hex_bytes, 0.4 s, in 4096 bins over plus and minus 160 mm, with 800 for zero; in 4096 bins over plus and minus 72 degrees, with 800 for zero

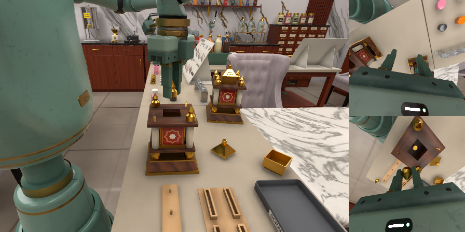R -3 148 431, 0 100 0, 56 0 83, 25. L -13 135 770, 0 100 0, 52 0 86, 54. Base. Camera 386, 1 44 90, 100 -2 0

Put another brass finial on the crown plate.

87BA398138037FE655D3A800800800800800800834800800800
